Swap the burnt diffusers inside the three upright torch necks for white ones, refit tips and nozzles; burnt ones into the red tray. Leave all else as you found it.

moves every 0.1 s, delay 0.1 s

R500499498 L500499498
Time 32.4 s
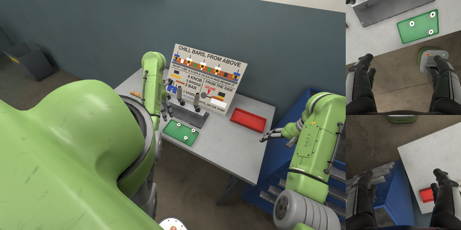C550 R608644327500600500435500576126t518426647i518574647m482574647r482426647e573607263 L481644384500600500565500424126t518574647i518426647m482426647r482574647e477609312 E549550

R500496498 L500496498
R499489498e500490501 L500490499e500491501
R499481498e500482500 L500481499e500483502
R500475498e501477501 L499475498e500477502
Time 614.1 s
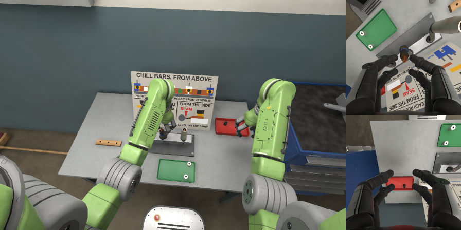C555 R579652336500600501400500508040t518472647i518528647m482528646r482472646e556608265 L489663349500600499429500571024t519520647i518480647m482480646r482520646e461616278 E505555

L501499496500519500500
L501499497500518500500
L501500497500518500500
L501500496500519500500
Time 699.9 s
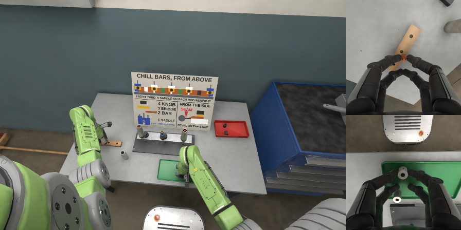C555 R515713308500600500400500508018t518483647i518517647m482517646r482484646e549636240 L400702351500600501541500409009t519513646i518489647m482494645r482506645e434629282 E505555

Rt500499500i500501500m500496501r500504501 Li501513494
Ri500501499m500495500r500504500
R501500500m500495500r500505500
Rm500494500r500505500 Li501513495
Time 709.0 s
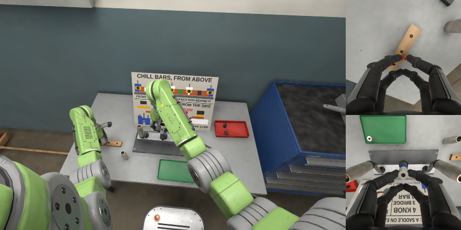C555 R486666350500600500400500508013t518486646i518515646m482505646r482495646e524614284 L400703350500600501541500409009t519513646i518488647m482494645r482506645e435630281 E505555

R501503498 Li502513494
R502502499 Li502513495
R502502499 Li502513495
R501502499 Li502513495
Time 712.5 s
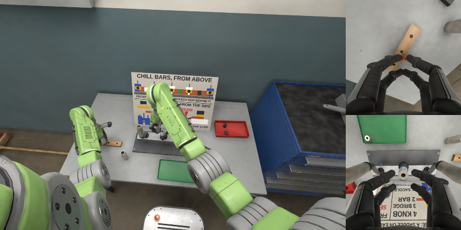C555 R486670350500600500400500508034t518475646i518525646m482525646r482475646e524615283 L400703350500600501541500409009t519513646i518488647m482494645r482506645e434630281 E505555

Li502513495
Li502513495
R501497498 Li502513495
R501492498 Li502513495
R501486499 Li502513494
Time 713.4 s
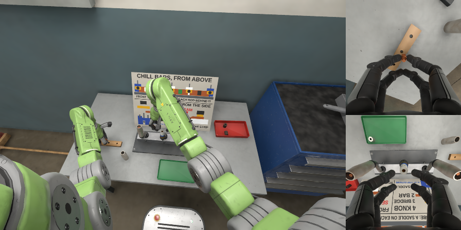C555 R486662350500600501400500508034t518475646i518525646m482525646r482475646e524612283 L400702350500600501541500409009t519513646i518488647m482494645r482506645e435630281 E505555

R519470496 L501483498i502513495
R528473494500500500500 L501479499i502513495
R537480493 L502475500i502513495
R544487492t500499500 L503472500i502513494
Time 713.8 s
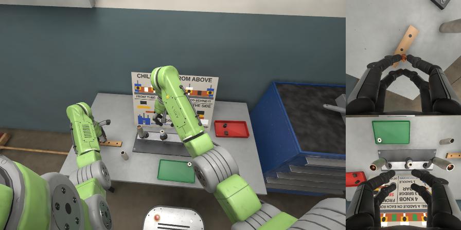C555 R494649349499600501400499508034t518475646i518525646m482525646r482475646e528607282 L400696350500600501541501409009t519513646i518488647m482494645r482506645e435629280 E505555

R548493491 L504469500i502513494
R549497491 L506467498i502513494
R550499491 L508464498i502513495
R552500491 L511463498i502513495
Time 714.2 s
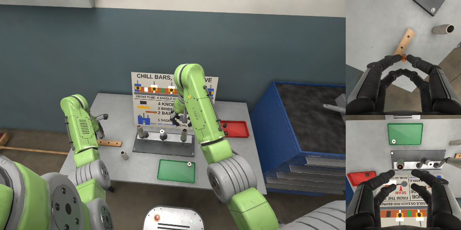C555 R513645345499600501400499508034t518475646i518525646m482525646r482475646e537606275 L401683350500600501541501409009t519513646i518488647m482494645r482506645e435626280 E505555

R552501492 L515462498i502513495
R551502491 L519462498i502513495
R550503490 L524463498i502513495
R548504490i500501500m500501500 L530465498i502513495
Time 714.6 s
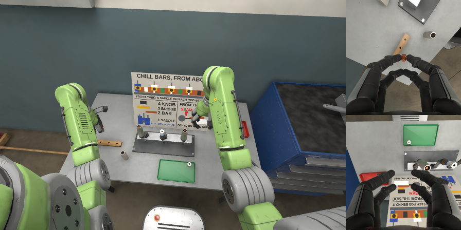C555 R535645342499600501400499508035t518474646i518525646m482525646r482475646e545606269 L407666350500600501541501409009t519513646i518488647m482494645r482506645e437621280 E505555

R546504490e512507493 L535469499i502513495
R544504491 L539473499i502513494
R543505492 L543477497i502513494
R539504493 L545481496i502513494
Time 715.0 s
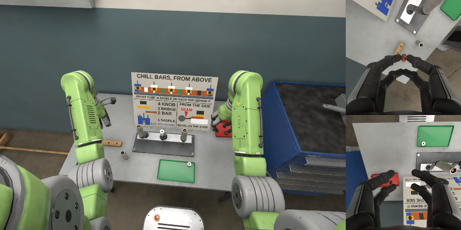C555 R555647338499600501400499508035t518474646i518526646m482526646r482475646e550609265 L421653349500600501541501409009t519513646i518488647m482494645r482506645e442616278 E505555

R535503493 L546486495i502513495
R531502492 L547491495i502513495
R527502492 L546494495i502513495
R522502494 L544497496i502513495
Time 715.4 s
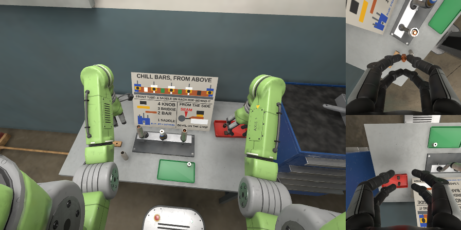C555 R570649335499600501400499508035t518474646i518526646m482526646r482475646e554609264 L441647348499600501541501409009t519513646i518488647m482494645r482506645e448612275 E505555

R517501496 L542500497i502513495
R510500497 L541502497i502513495
R504500498 L539504496i502513495
L536507495i502513495
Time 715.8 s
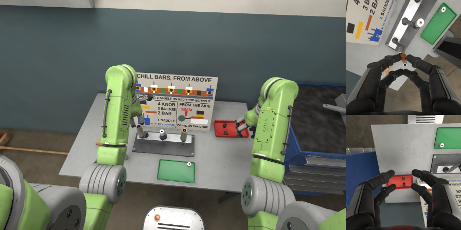C555 R578650334499600501400499508035t518474646i518526646m482526646r482475646e556609264 L460646347499600501541501409009t519513646i518488647m482494645r482506645e453612275 E505555

L533510495i502513495
L528513496i502513494
L522516497i502513494
L517517499i502513495
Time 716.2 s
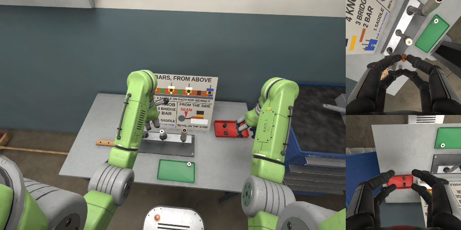C555 R578650334500600501400499508035t518474646i518526646m482526646r482475646e556609264 L475651345499600500541501409009t519513646i518488647m482494645r482506645e457617275 E505555

L511516499i502513495
L506514499i502513495
L502512499i502513495
L500507499i502513495
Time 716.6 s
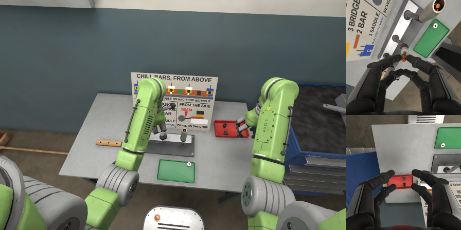C555 R578650334500600501400500508035t518474646i518526646m482526646r482475646e556609264 L480658345500600500541500409009t519513646i518488647m482494645r482506645e458623276 E505555

L500503499i502513495
Li502513494
Li502513494
L499499499i502513494
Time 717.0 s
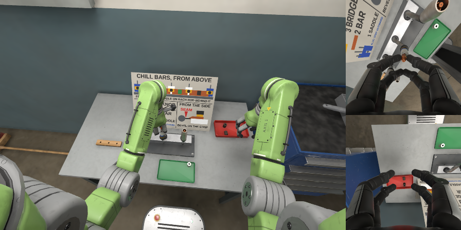C555 R578650334500600501400500508035t518474646i518526646m482526646r482475646e556609264 L481661345500600501541500409009t519513646i518488647m482494645r482506645e459625276 E505555

Li502513495e499483497
Li502513495e499483497
Li502513495
Li502513495
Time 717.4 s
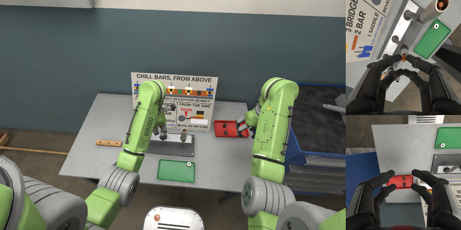C555 R578650334500600501400499508035t518474646i518526646m482526646r482475646e556609264 L481660345500600501541501409009t519513646i518488647m482494645r482506645e458625276 E505555

Li502513495
Li502513495
R498499499 L499500499i502513495
Li502513494
Li502513494
Li502513495
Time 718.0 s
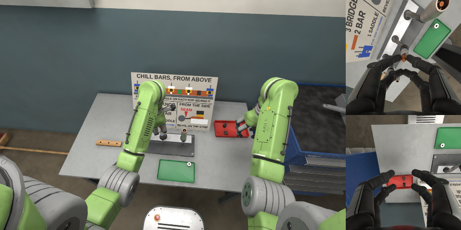C555 R578650334500600501400500508035t518474646i518526646m482526646r482475646e556609264 L481661345500600501541500409009t519513646i518488647m482494645r482506645e458625276 E505555

Li502513495
Li502513495
L499500498i502513495
L499501497i502513495
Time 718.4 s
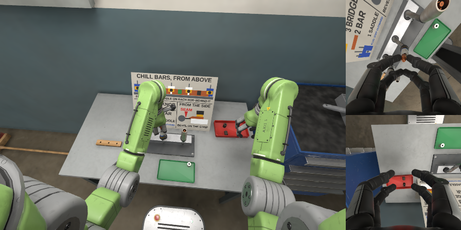C555 R578650334500600501400499508035t518474646i518526646m482526646r482475646e556609264 L481661345500600501541501409009t519513646i518488647m482494645r482506645e458625276 E505555

L499502497i502513495
L499502497i502513494
L499502498i502513494
L500502498i502513494
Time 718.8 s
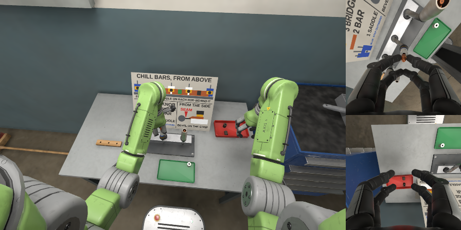C555 R578650334500600501400499508035t518474646i518526646m482526646r482475646e556609264 L480662344500600501541501409009t519513646i518488647m482494645r482506645e458626275 E505555

Li502513495
Li502513495
Li502513495
Li502513495
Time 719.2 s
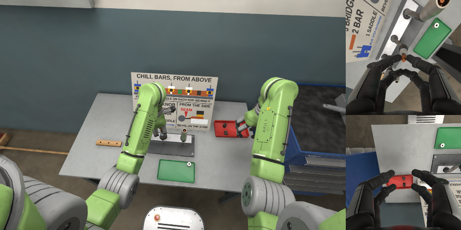C555 R578650334500600501400499508035t518474646i518526646m482526646r482475646e556609264 L480662344500600501541501409009t519513646i518488647m482494645r482506645e458626275 E505555

Li502513495
Li502513495
Li502513494
Li502513494
L499500500i502513495
L499501500i502513495
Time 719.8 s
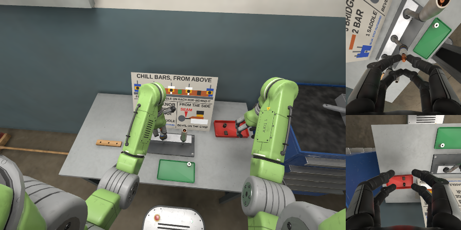C555 R578650334500600501400499508035t518474646i518526646m482526646r482475646e556609264 L480662344500600501541501409009t519513646i518488647m482494645r482506645e458626275 E505555

Li502513495
L500500499i502513495
L500500499i502513495
L499500499i502513495
Li502513494
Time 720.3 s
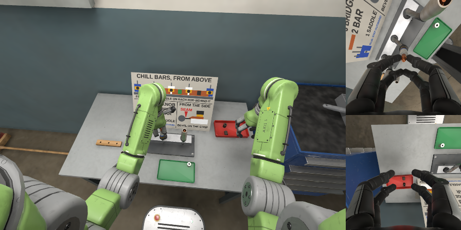C555 R578650334500600501400499508035t518474646i518526646m482526646r482475646e556609264 L480663344500600500541500409009t519513646i518488647m482494645r482506645e458626275 E505555

L499500499i502513494
Li502513494
Li502513495
Li502513495
L500499499i502513495
Li502513495
Li502513495
Li502513495
L500499499500504500500i502513495
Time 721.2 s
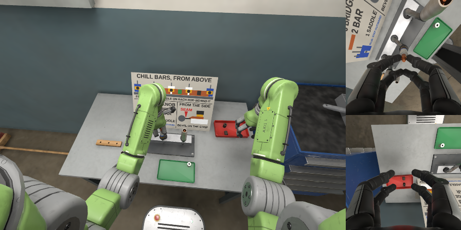C555 R578650334500600501400500508035t518474646i518526646m482526646r482475646e556609264 L480663344500600501541501409009t519513646i518488647m482494645r482506645e458627275 E505555

L499499500500508500500i502513495
L499499501500513500500i502514494
L499499501500517500500i502514494
L500499502500519500500i502513494
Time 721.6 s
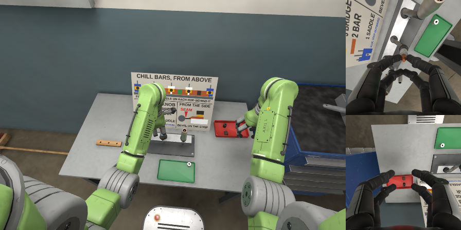C555 R578650334500600501400500508035t518474646i518526646m482526646r482475646e556609264 L480663345500600500530501405009t519513646i518488647m482494645r482506645e458626275 E505555

L500500502500519500500i502514494
L500499502500519500500i502513495
L500499502500519500500i502513495
L500499502500520500500i502513495
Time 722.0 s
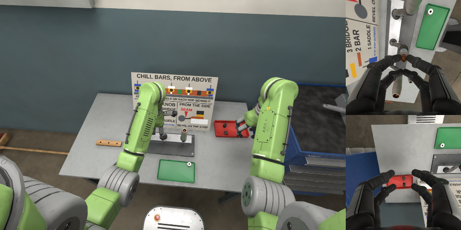C555 R578650334500600501400500508035t518474646i518526646m482526646r482475646e556609264 L480663346500600500502500400009t519513646i518488647m482494645r482506645e458625276 E505555

L501499502500520500500i502513495
L501499502500519500500i502513494
L501499502500519499500i502513494
L501500502500520499500i502513494
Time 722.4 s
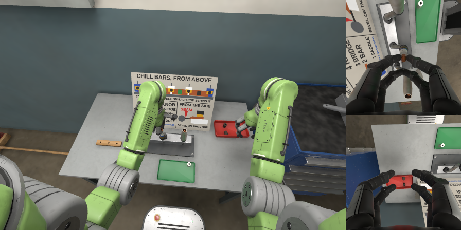C555 R578650334500600501400500508035t518474646i518526646m482526646r482475646e556609264 L480663347500600500472500404009t519513646i518488647m482494645r482506645e459623277 E505555

L502499501500519500500i502513495
L502499501500519500500i502513495
L502500501500519500500i502513495
L502499501500519500500i502513495
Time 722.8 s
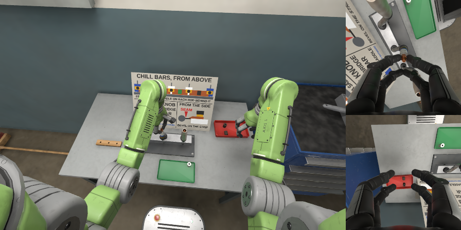C555 R578650334500600501400500508035t518474646i518526646m482526646r482475646e556609264 L481663349500600500445500416009t519513646i518488647m482494645r482506645e459622278 E505555

L502499501500520500500i502513495
L502499501501520500500i502513495
L502499501501519500500i502513495
L503499501500519500500i502513495
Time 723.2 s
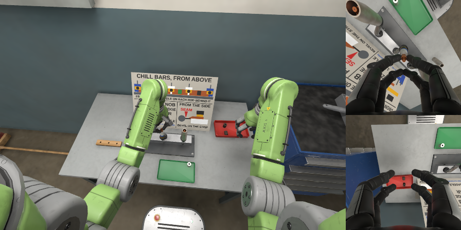C555 R578650334500600501400500508035t518474646i518526646m482526646r482475646e556609263 L482663350500600500423500436009t519513646i518488647m482494645r482506645e459621278 E505555

Re500501501 L503500501500519500500i502513495e501493502
L502500500500519500500i502513495
L502499500500519500500i502512495
L503499500500519500500i502513495
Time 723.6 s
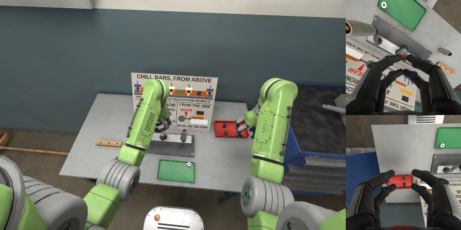C555 R578650334500600501400500508035t518474646i518526646m482526646r482475646e556610264 L483664350500600500408500462009t519513646i518489647m482494645r482506645e460619279 E505555

L503500499500519500500i502513495
L502500499500519500500i502513495
L502500499500519500500i502513495
L502500499500519500500i502513494
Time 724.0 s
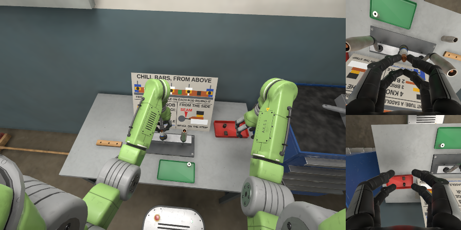C555 R578650334500600501400500508035t518474646i518526646m482526646r482475646e556610264 L485664351500600500401500490009t519513646i518488647m482494645r482506645e460618279 E505555

L502500499500520500500i502513494
L502500499500520500500i502513494
L502499498501519500500i502513495
L502499498501519499500t499491496i502513495
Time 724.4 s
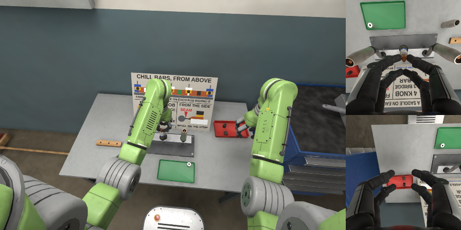C555 R578650334500600501400499508035t518474646i518526646m482526646r482475646e555610264 L486664351500600500402500520009t519513646i518488647m482494645r482506645e460616279 E505555

L502499498500519500500i502513495
L502499498500519500500i502513495
L502499498500519500500i502513494
L502500497500519500500i502513494
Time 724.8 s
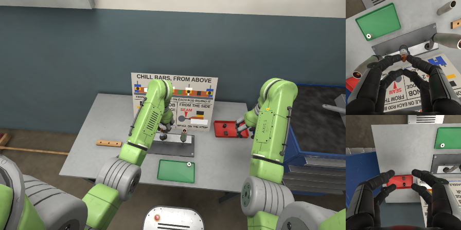C555 R578650334500600501400499508035t518474646i518526646m482526646r482475646e556610264 L487664350500600500412500547009t518513646i518488647m482494645r482506645e461615278 E505555

L502500497500520500500i502513494
L502500497500520500500i502513495
L502500497500519500500i502513495
L502499497500519500500i502513495
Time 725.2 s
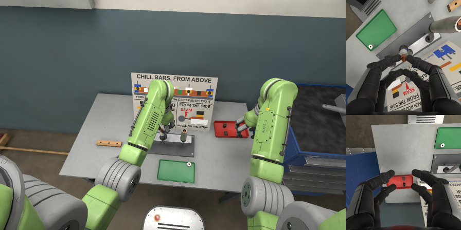C555 R578650334500600501400499508035t518474646i518526646m482526646r482475646e556610264 L488664349500600500430500571009t518513646i518488647m482494645r482506645e461614278 E505555

L502500497500519500500i502513495
L502500496500519500500i502513495
L501499496500519500500t500491496i502513495
L501499496500519499500i502513495
